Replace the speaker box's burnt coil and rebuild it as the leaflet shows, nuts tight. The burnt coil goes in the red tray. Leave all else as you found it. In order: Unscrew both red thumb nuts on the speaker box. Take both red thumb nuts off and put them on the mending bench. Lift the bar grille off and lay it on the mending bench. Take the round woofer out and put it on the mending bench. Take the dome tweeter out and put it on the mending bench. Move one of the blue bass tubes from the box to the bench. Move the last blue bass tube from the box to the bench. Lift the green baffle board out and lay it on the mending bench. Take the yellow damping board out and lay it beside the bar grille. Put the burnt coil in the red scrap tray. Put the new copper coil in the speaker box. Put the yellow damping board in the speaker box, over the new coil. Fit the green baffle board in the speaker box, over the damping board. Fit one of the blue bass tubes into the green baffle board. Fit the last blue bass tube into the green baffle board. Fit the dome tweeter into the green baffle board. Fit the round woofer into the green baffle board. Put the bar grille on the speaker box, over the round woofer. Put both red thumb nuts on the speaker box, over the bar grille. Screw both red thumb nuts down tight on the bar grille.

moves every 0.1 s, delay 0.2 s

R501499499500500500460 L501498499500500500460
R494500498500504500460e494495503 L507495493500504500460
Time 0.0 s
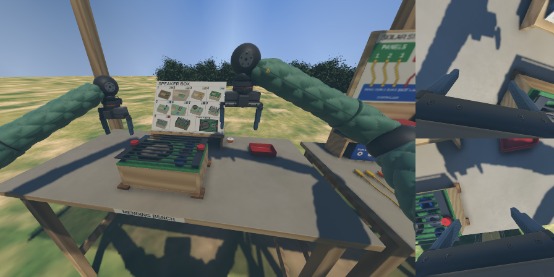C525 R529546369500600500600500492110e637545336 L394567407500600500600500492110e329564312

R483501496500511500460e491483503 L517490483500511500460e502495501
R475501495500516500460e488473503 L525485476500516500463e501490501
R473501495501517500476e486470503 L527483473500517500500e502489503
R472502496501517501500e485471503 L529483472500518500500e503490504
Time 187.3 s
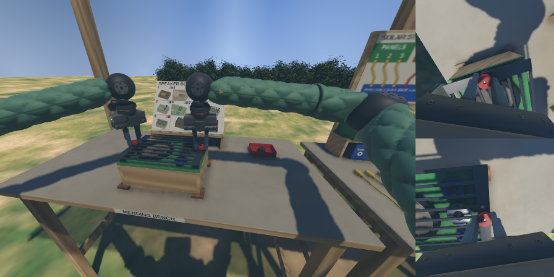C525 R494565367500600500598500480027e617522342 L427565377500600500579500561027e327538306

R501499499501555500500 L501498498500555500500
R501499499501555500500e497483495 L501498498500555500500
R501499499500555500500 L501498499500555500500
R501499499500555500500e496481494 L501498499500555500500e502505505
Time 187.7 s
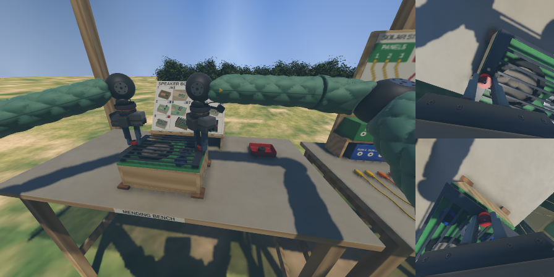C525 R494565366500600500550500414027e617513339 L427565377500600500598500482027e327540306

R501499499501556500500 L501498499500556500500
R501499499501556500500 L501498499500555500500
R501499499500556500500e494481493 L501498499500556500500e502505504
R501499499500556500500 L501498499500556500500
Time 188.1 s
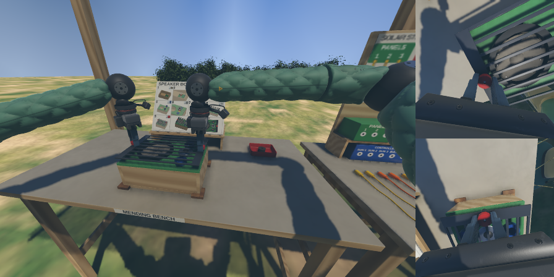C525 R494565367500600500481500402027e617507336 L427566377500600500562500422027e327542307

R501499499501556500500 L501498499501556500500
R501499499501556500500e491478492 L501498499501556500500e502505504
R501499498500556500500 L501498499501556500500
R501499498500555500500e488476490 L501498499501556500500
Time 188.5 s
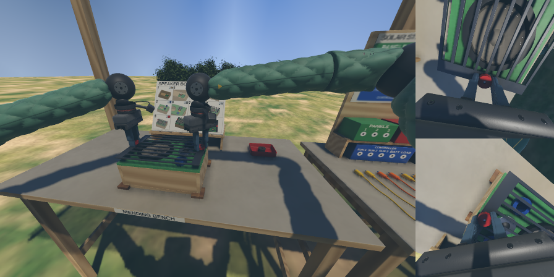C525 R494565367500600500409500458027e615494330 L427566377500600500473500404027e327545308

R501499499500555500500 L501498499501555500500
R501499498500555500500 L501498499501555500500e502506504
R501499499500555500500 L501498499501556500500
R501499498500556500500e482475487 L501498499500556500500e502504503
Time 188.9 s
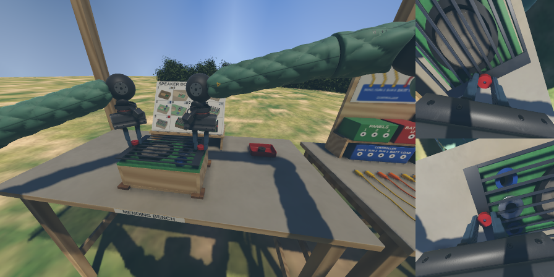C525 R494565367500600500408500538027e611483324 L427566377500600500411500455027e328547309

R501499498500557500500 L501498499500556500500
R501499498500554499500 L501498499500554500500
R501499499500546499500 L501498499500547500500e502505504
R501499499500535500515 L501498499500536500515
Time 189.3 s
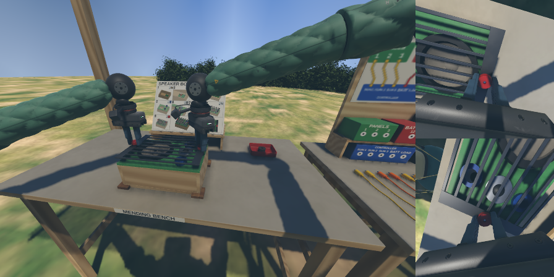C525 R494565367500600500466500594027e604470316 L427565377500600500406500535027e328548310

R501499499500521500509 L501498499500520500509
L501498499501507500500
hold
hold
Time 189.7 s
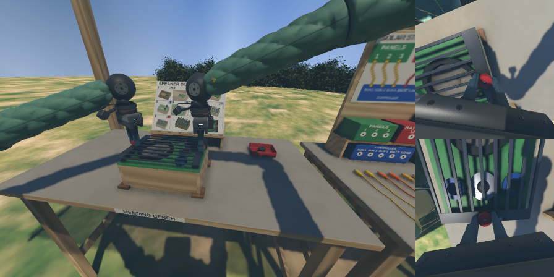C525 R495565367500600500500500600036e601465313 L427565377500600500424500565042e328549310

R501498498
hold
hold
hold
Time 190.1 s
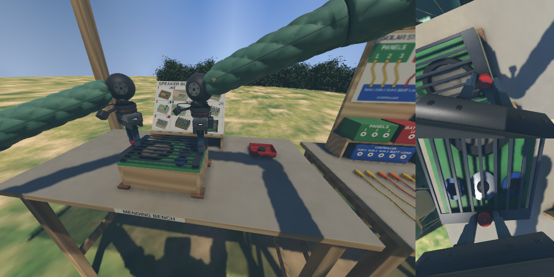C525 R495565367500600500499500600036e601465313 L427565377500600501424500565036e328549310

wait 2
R501499499500486500500 L501498499500486500500
R501499499500471500500 L501498499500470500500
R501499499500458500500 L501499499500458500500e501498501
R501499499500449500500 L501499499500450500500
R501499499500445500500e512531522 L501498498500445500500e501496500
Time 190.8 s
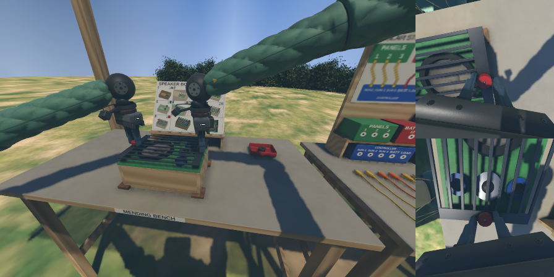C525 R495565367500600500471500596036e605471317 L427565377500600501408500540036e328548310

R501499499500445500500 L501498499500444500500
R500498498500445500500 L500497499500445500500e501497501
R501499499500444500500 L501499499500444500500
R501499499500444500500e507531519 L501498499500444500500e501496500
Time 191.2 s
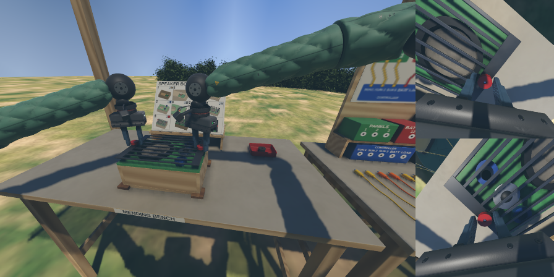C525 R495565367500600500410500544036e611483325 L427565377500600500408500461036e328546309

R501499499500445500500 L501498499500445500500
R500498498500444500500e504529517 L501498498500444500500
R501499499500446500500 L501499498500445500500
R501499499500445500500e502527514 L501498499500445500500e500496501
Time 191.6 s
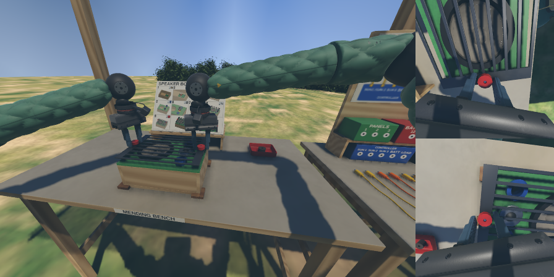C525 R494565367500600500407500463036e615495331 L427566377500600500468500405036e327544308

R501499499500445500500 L501498499500445500500
R501498498500445500500 L501498499500445500500
R501499499500445500500e500525513 L501498499500445500500e502497500
R501500499499444500500 L501498499500444500500
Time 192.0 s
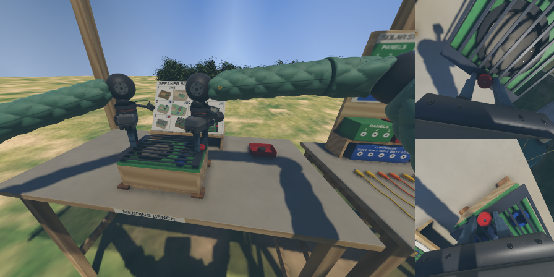C525 R494565367500600501465501406036e617505336 L427565377500600500548500412036e327543307

R501499499500444500500e498523511 L501498498501444500500
R500499499500445500500 L501499499500445500500
R500498498500445500500 L501498499500445500500e501496501
R501499499500445500500 L501498499500445500500
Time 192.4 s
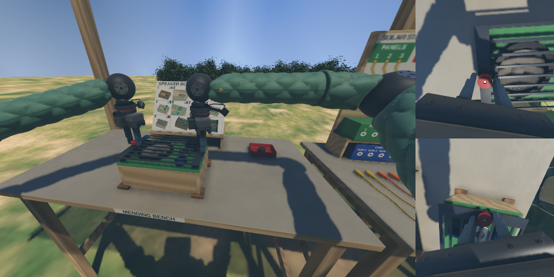C525 R495565367500600500546500411036e618514339 L427566377500600500597500477036e327541306

R502499499500444500500e497522509 L501498499500444500500e501495500
R501499499500445500500 L501499499500445500500
R500499499500445500500 L501498499501445500500
R500499499500444500500e495520508 L501498499501444500500e501497501
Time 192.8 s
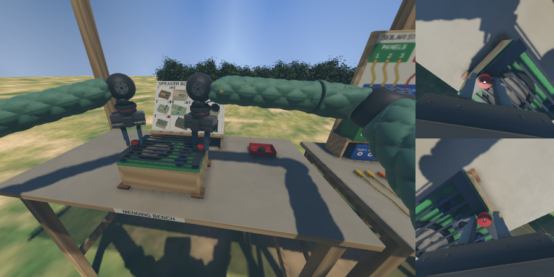C525 R495565366500600500596500473036e618523342 L427565377500600500583500556036e327538306

R501499499500446500500 L501498499500446500500
R502498498501454499500 L501498498500453500500
R501499498500464500500 L501498498500464500500
R500499499500480500500 L501498499501481500500e501497501
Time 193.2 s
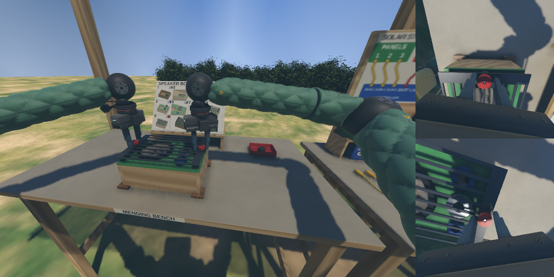C525 R495565367500600500586500552036e617530345 L427565377500600500516500599036e327537305

R501499499 L501498499501493500500
L501498499500499500500
R501498499500500500476 L501499499500500500476
hold
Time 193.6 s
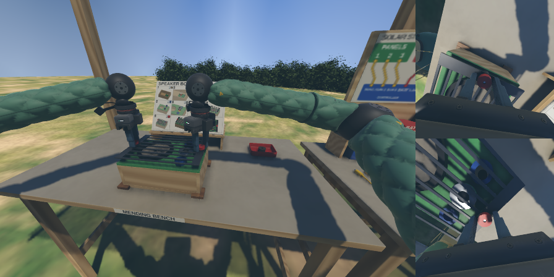C525 R494565366500600500570500571036e617532345 L427565377500600501491499600036e327536304

hold
hold
hold
hold
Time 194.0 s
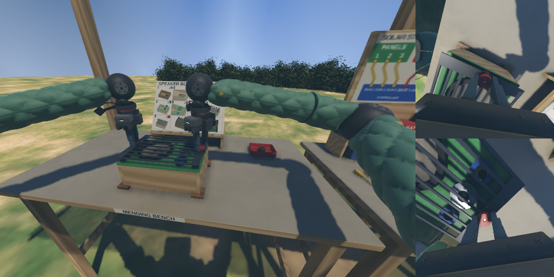C525 R494565367500600500570500571027e617532345 L427565377500600501491499600027e327536305

R501499499500510500500 L501498499500511500500
R501499499500523500500e499494499 L501498499500523500500
R501499499500536500500 L501498499500536500500
R501499499500547500500 L501498499500547500500
R501499499500553500500e499486497 L501498499500553500500e502505504
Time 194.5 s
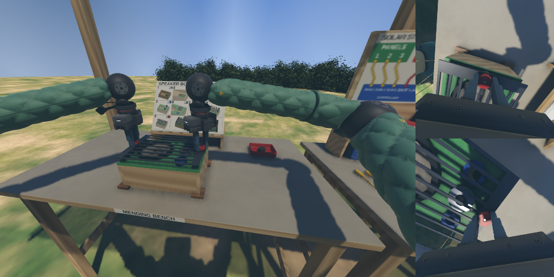C525 R494565367500600500589500546027e617529344 L427565377500600500523500597027e327537305

R501499499500555500500 L501498499500554500500
R501499499500553500500 L501498499500553500500
R501499499500554500500e498484496 L501498499500554501500e502505505
R501499499500553500500 L501498498500553501500
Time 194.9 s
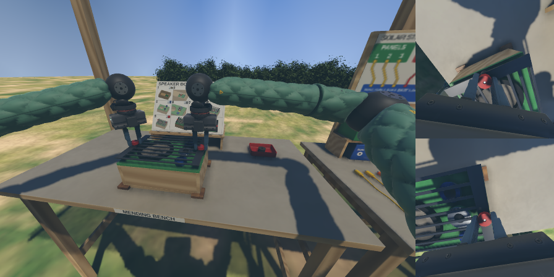C525 R494565367500600500595500468027e617522342 L427566377500600500586500552027e327539306

R501499499500554500500 L501498498500554501500
R501499499500554500500e496484495 L501498498500554501500e502505505
R501499499500554500500 L501498498500554501500
R501499499500554500500 L501498498500554501500
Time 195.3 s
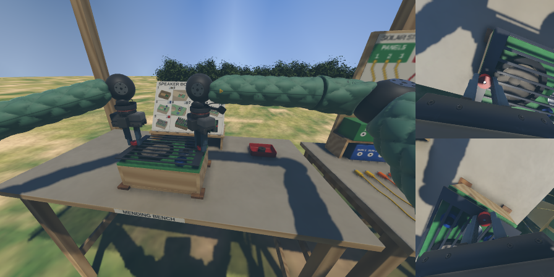C525 R494565366500600500543500410027e618513339 L427566377500600500597500474027e327541306

R501499499500554500500e495482494 L501498499501555501500e502505504
R501499499500554500500 L500498499501554501500
R501499498500554500500 L500498499501553501500
R501499498500553500500e493481493 L500498499501553500500e501505505
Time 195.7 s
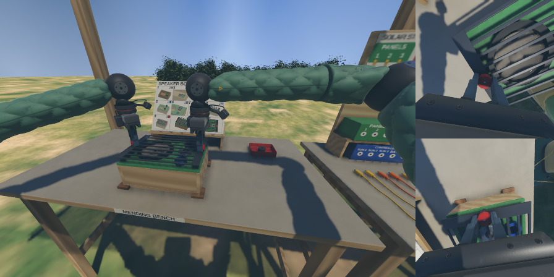C525 R494565367500600500464500407027e617504335 L427565377500600500548500412027e327542307

R501499498500553500500 L500498499501553500500
R501499498500554500500e492480492 L500498499501554500500
R501499498500555500500 L500498499501555500500e502506504
R501499498500554500500 L500498499501555500500
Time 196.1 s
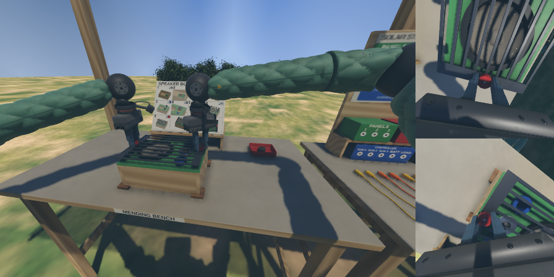C525 R494565367500600500408500461027e614494330 L427565377500600500471500404027e327545308

R501499498500551500500 L500498499501552500500e501505503
R501499498500543500500 L501498499501542500500
R501499498500530500500 L501498499501530500500
R501499498500517500500 L501498499500517500500
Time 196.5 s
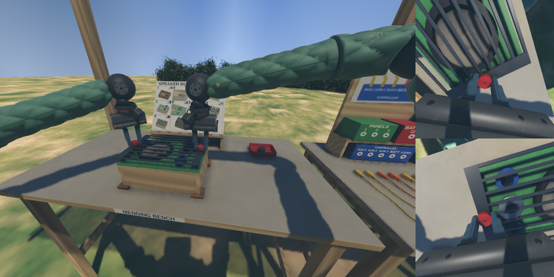C525 R494566367500600500405500531027e611485326 L427566377500600500415500447027e327546309

L501498499500508500500
hold
hold
R501499499500502500521 L500498499500502500521
